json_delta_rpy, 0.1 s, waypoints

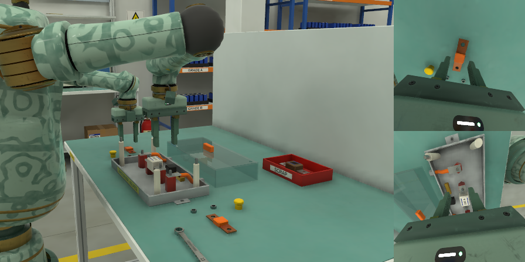R 410 -79 134, 1 2 -100, -100 -1 -1, 42. L 432 327 43, 0 0 -100, 100 -1 0, 42. Base. Camera 25 -1007 392, 45 87 -22, 89 -46 0

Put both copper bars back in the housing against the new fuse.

{"right": {"position": {"x": 3.4, "y": -61.6, "z": -0.5}, "rotation": {"roll": -0.4, "pitch": 0.4, "yaw": 0.0}}, "left": {"position": {"x": 0.0, "y": 0.0, "z": 0.1}}, "base": {"forward": -0.3, "left": 0.2, "turn_left": 0.1}}
